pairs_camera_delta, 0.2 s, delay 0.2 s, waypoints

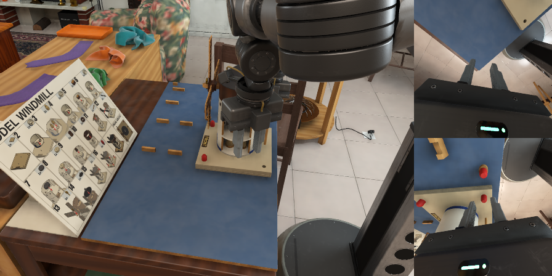R 195 -69 1047, -9 93 37, 100 8 2, 34. L 86 22 674, -1 80 60, 93 -22 30, 34. Base. Camera 661, 1 -79 -61

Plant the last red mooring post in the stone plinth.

R: position x=+2 y=-20 z=+0 rotation rx=+11.0 ry=-16.7 rz=-4.0 | L: position x=+0 y=+1 z=+0 rotation rx=+0.6 ry=+0.2 rz=-0.2 | base forward=+0 left=+0 turn_left=-0.1
